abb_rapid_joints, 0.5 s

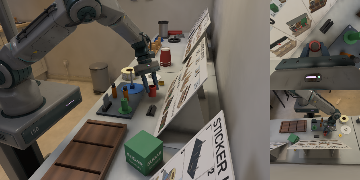R joints -11 54 52 100 -75 72 -45, 501 317 820, 35 -30 -89, -64 -77 1, 37. Torso joints 450. Camera 745 -404 1235, -37 80 -48, 92 38 -6
MoveAbsJ [-11.0,53.7,51.9,99.7,-74.7,71.9,-44.8], vmax, fine, tool0;
g_MoveTo 36.8;
Set_torso [450.5];

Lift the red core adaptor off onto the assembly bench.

MoveAbsJ [-12.0,56.0,50.1,100.0,-77.2,70.2,-42.5], vmax, fine, tool0;
g_MoveTo 27.1;
